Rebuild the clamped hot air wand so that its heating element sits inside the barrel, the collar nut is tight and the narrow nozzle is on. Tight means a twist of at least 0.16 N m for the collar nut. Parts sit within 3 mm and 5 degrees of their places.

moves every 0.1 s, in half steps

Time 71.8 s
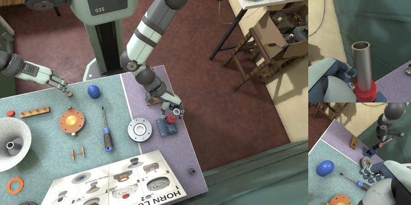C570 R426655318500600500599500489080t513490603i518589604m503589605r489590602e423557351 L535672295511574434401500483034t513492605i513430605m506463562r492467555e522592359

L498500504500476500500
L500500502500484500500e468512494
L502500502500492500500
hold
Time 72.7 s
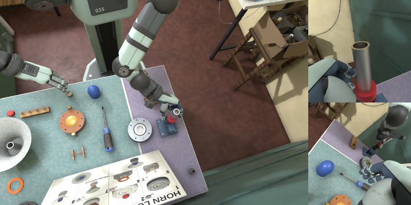C570 R426655318500600500599500489080t513490603i518589604m503589605r489590602e423557351 L535672295520575437405500470034t513492605i513430605m506463562r492467555e516595358

hold
Lt500496500i500505500
Lt500496500i500505500
Lt500496500i500505500
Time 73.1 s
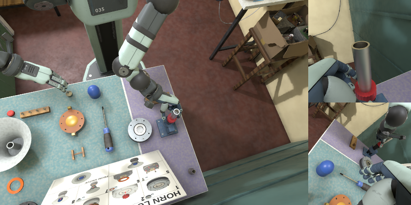C570 R426655318500600500599500489080t513490603i518589604m503589605r489590602e423557351 L535672295520575437405500470026t513488605i513436606m506463562r492467555e516595358

Lt500496500i500506500
Lt500496500i500505500
Lt500495500i500501500
Lt500498499i500503499
Lt500492499i501510498m500500499r500500499
Lt501486497i502517496m500500497r500500498
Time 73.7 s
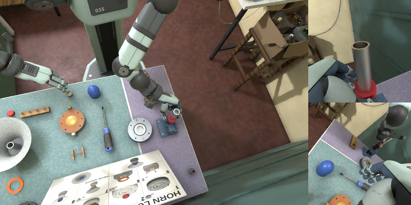C570 R426655318500600500599500489080t513490603i518589604m503589605r489590602e423557351 L535672295520575437405500470020t513484605i513440605m506463562r492466555e516595358

Lt501483496i502519495
Lt501482496i502519495m500500497r500500497
Lm500500497
Lr500500498
Lm500500497r500500498
hold
L500500504500504500500m500500497r500500498
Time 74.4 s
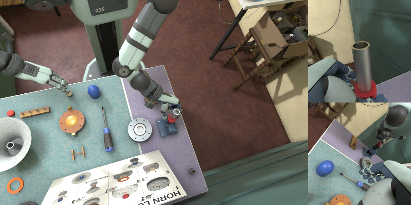C570 R426655318500600500599500489080t513490603i518589604m503589605r489590602e423557351 L535672295520575437405500470019t513484605i512441605m506463556r492466550e516595358

L500502504500508500500
L500502502500514500500
L502502502500518500500m500499498r500499498
L502502502500524500500
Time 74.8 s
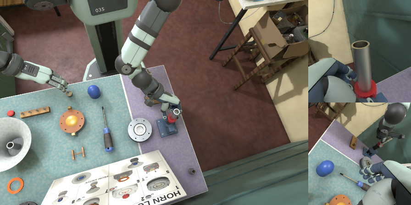C570 R426655319500600500599500489080t513490603i518589604m503589605r489590602e423557351 L535673295515574435402501478019t513483604i512441605m506463554r492466549e518593359

L502500502500530500500
L504500502500534502500
L504502502500534502500t499483496r500499499
L504502502500534500500
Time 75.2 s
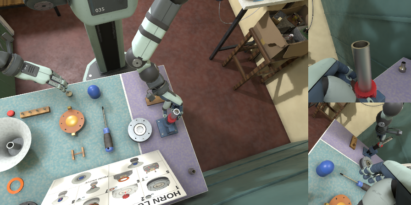C570 R426655318500600500599500489080t513490603i518589604m503589605r489590602e423557351 L535673295500574433400501500020t513483604i512441606m506462553r492465547e525588362

L502500502500534500500
L502500502500534502500
L502500502500536502500
L502502502500536500500
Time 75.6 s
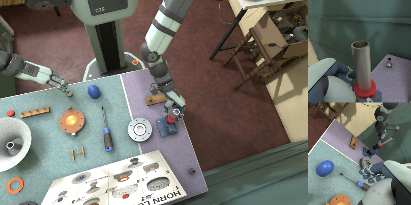C570 R426655318500600500599500489080t513490603i518589604m503589605r489590602e423557351 L535673295484574435403500525019t513483604i512441606m506462553r491465547e534584366

L502502502500534500500
L502500500500534500500
L502500500500534500500
L502500500500534500500
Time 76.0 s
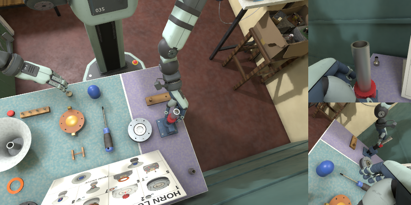C570 R426655319500600500599500489080t513490603i518589604m503589605r489590602e423557351 L535673295469574441412501547019t512483604i512441606m506462553r491465547e544582371

L502502500500534500500
L502502500500536500500
L502500500500536500500
L502500500500534500500
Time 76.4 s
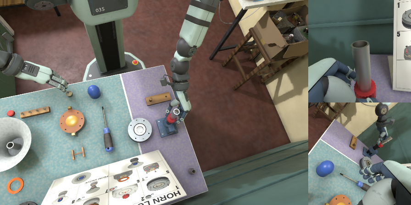C570 R427655319500600500599500489080t513490603i518589604m503589605r489590602e423557351 L536673295455574450426501567019t512483604i512441606m506462553r491465547e553583376

L500502500500534500500
L500502500500534500500
L500502500500534500500
L500502500500534500500
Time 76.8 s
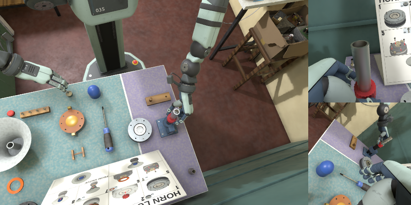C570 R427655319500600500599500489080t513490603i518589604m503589605r489590602e423557351 L536673294445574462444501583019t512483604i512441606m506462553r491465547e558585379

L500502500500534500500
L500500500502534500500
L500502500502534500500
L498502500500534500500
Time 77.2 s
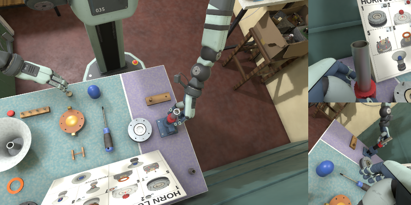C570 R427655318500600500599500489080t513490603i518589604m503589605r489590602e423557351 L535673294437574477466501594019t512483604i512441606m506462553r491465547e561589379

L498502500500534500500
L498502500500534500500
L498502500500534500500
L498502500500534500500
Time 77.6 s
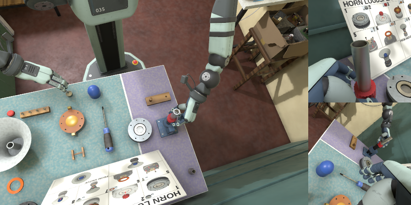C570 R427655318500600500599500489080t513490603i518589604m503589605r489590602e423557351 L535673294434574492490501600019t512483604i512441606m506462553r491465547e563595377

L498502500502534500500
L498502500502534500500
L498502500500532500500
L496502500500532500500
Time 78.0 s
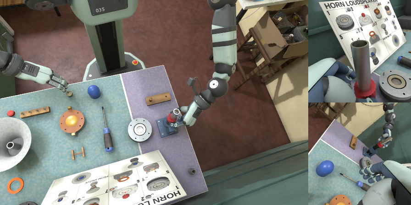C570 R427655318500600500599500489080t513490603i518589604m503589605r489590602e423557351 L535673294434575509515501599019t512483604i512441606m506462553r491465547e563603374

L496502500500532500500
L496502500502532500500
L496500500502530500500
L496500500500526500500
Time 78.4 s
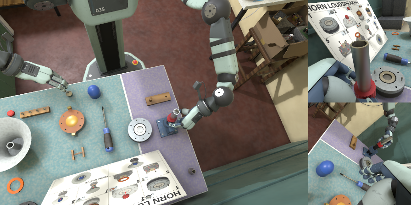C570 R427655318500600500599500489080t513490603i518589604m503589605r489590602e423557351 L535673294438575524537501593019t512483604i512441606m506462553r491465547e562615370

L498502502500518500500
L498502502500512500500
L498500502502506500500
hold
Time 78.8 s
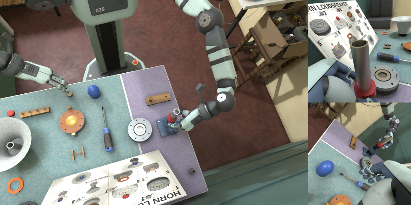C570 R426655319500600500599500489080t513490603i518589604m503589605r489590602e423557351 L535673294441575530547501588019t512483604i512441606m506462553r491465547e560622368

hold
L498500504500500500500t499485497i503517495r500499500
Lt500493499i502508498
Lt500501500i500500501r500501500
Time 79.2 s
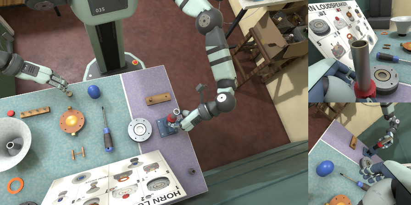C570 R426655318500600500599500489080t513490603i518589604m503589605r489590602e423557351 L535673294441575530547501588020t512483604i512441606m506462553r491464547e560623368

Li500499500r500501500
Lt500501500
Lt500501500i500500499
Lt500502500i500499500
Lt500506500i500494500m500500501r500500501
Lt500508500i500489500m500501504r500501504
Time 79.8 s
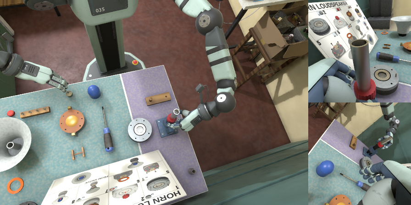C570 R427655318500600500599500489080t513490603i518589604m503589605r489590602e423557351 L535673294441575531547501588027t512488605i512436606m506462553r492465547e560623368

Li500491500m500500505r500500506
Lt500503500i500495500m500500505r500500506
Lm499500505r500501505
hold
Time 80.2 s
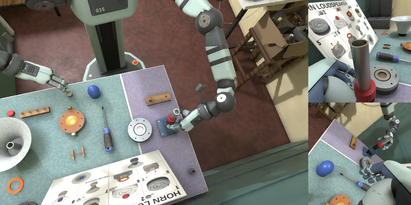C570 R427655318500600500599500489080t513490603i518589604m503589605r489590602e423557351 L535673294441575531547501588035t512492604i512429606m505463560r492466554e560623368

L498498504500498500500m500501503r500501502
L500498504500494500500m500501502
L500498504500488500500
L500498504500482500500
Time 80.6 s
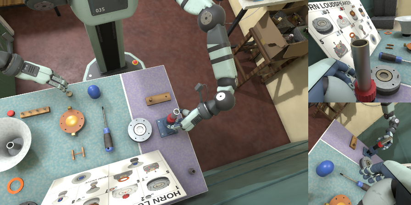C570 R427655318500600500599500489080t513490603i518589604m503589605r489590602e423557351 L535673294439575527541500591034t512492605i512429606m505464562r492466555e561620368

L500498506500474500500
L500496506500468500500
L500496506500464500500
L502496504500464500500
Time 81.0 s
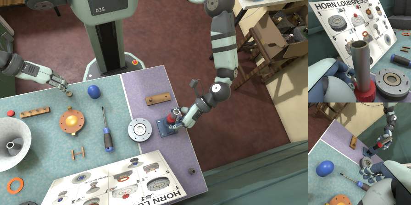C570 R427655319500600500599500489080t513490603i518589604m503589605r489590602e423557351 L535673294434574513519500598034t512492605i512429606m505464562r492466555e562607372

L502496504500464500500
L502498504500462500500
L500498506500462500500
L500498508500464500500
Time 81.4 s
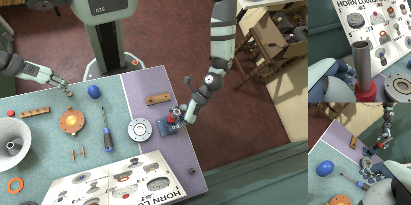C570 R427655318500600500599500489080t513490603i518589604m503589605r489590602e423557351 L535672294433574495492500600034t512492605i512429606m505464562r492466555e562596375

L500496506500464500500
L500498506500462500500
L500498506500462500500
L500498508500464500500
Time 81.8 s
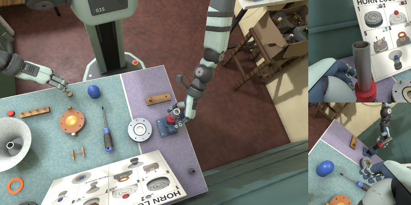C570 R427655318500600500599500489080t513490603i518589604m503589605r489590602e423557351 L536672294437574477466500594034t512492605i512429606m505464562r492466555e561589378

L498498506500464500500
L498498506500464500500
L498498506500464500500
L498500506500464500500
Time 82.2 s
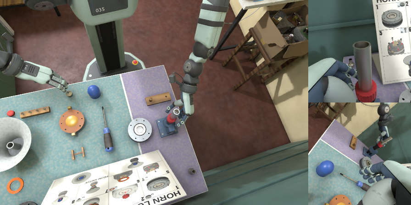C570 R427655318500600500599500489080t513490603i518589604m503589605r489590602e423557351 L536672295445574462443500582034t512492605i512429606m505464562r492466555e557584378

L498500504500462500500
L498500504502462498500
L496498504502464498500
L496498506500464500500
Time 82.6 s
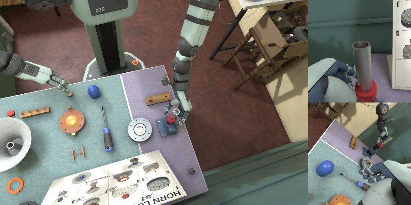C570 R426655318500600500599500489080t513490603i518589604m503589605r489590602e423557351 L536672295457575449423500564034t512492605i512429606m505464562r492466555e550581376

L496500506498462500500
L496500506500462500500
L496500504500462500500
L498498504500462500500
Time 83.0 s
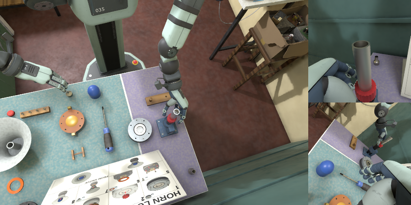C570 R426655318500600500599500489080t513490603i518589604m503589605r489590602e423557351 L535672295472574439409500541034t512492605i512429606m505464562r492466555e540581371

L498498506500462498500
L498498506500462498500
L498500504500462500500
L498500502500462500500
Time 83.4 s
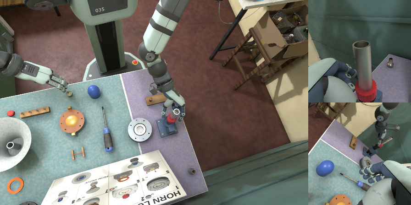C570 R426655318500600500599500489080t513490603i518589604m503589605r489590602e423557351 L535672295489575434401500516034t512492605i512429606m505464562r492466555e530583365

L498498502500462500500
L496498502500462500500
L498498504500464500500
L498500504500464500500
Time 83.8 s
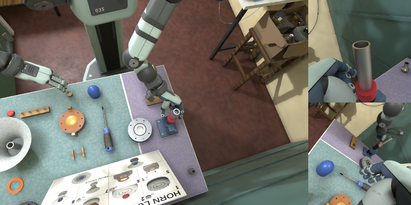C570 R426655318500600500599500489080t513490603i518589604m503589605r489590602e423557351 L535672295507575434401500489034t512492605i512429606m505464562r492466555e521588361

L498500504498468498500
L496500504498472500500
L498498504500480500500
L500498502500488500500
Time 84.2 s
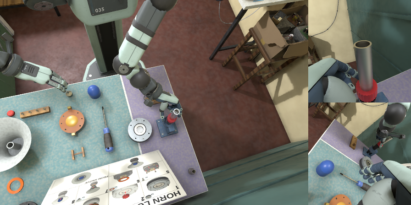C570 R426655318500600500599500489080t513490603i518589604m503589605r489590602e423557351 L535672296519574436404500471034t512492605i512429606m505464562r492466555e515593359

L502500502500494500500
L502500502
hold
Li500498500
Lt500496500i500502500
Lt500495500
hold
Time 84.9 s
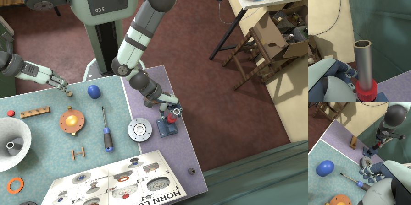C570 R426655318500600500599500489080t513490603i518589604m503589605r489590602e423557351 L535672295520574436405500470031t512490605i512430606m505464562r492466555e514594359

Lt500496500i500503500
Lt500496500i500504500
Lt500496500
Lt500496500i500505500
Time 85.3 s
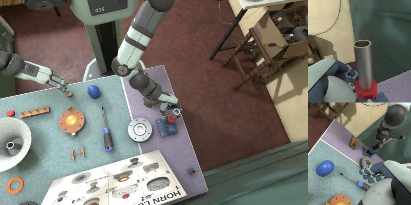C570 R426655318500600500599500489080t513490603i518589604m503589605r489590602e423557351 L535672295520574436405500470024t513485605i512434606m505464562r492466555e514594359

Lt500496500i500506500
Lt500496500i500507500
Lt500501500i500507500
Lt500499499i500504499
Lt501492498i502510497m500500499r500500499
L500498502t501484497i502515496m500500497r500500497
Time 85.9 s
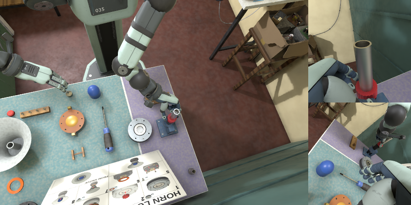C570 R426655318500600500599500489080t513490603i518589604m503589605r489590602e423557351 L535672295520574436405500470020t512484604i512439605m505464562r492466555e514594359

Lt502481496i503518495
Li502517496m500500497
Lt502483496m500500497r500500498
Lr500500498
Lt502484496i502518495m500500497r500500498
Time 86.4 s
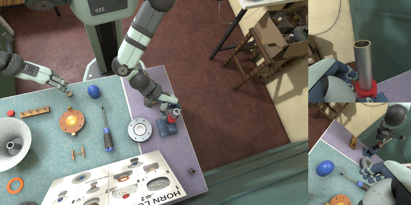C570 R426655318500600500599500489080t513490603i518589604m503589605r489590602e423557351 L535672295520574436405500470018t512482604i513439605m505464557r492466551e514594359

hold
L502498504500502500500m500500497r500500498
L502498504500504500500
L502498504500510500500
L502498502500516500500m500499499r500499498
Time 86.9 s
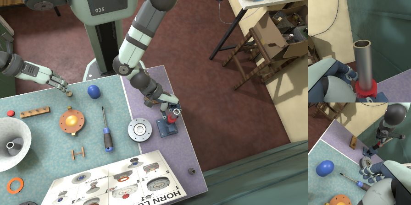C570 R426655318500600500599500489080t513490603i518589604m503589605r489590602e423557351 L535672295518574436404500473018t513482604i512440605m505464554r492466549e515593359

L502498502500522500500
L504498502500528500500
L504498502500532500500
L504498502500532500500m500499499r500499500
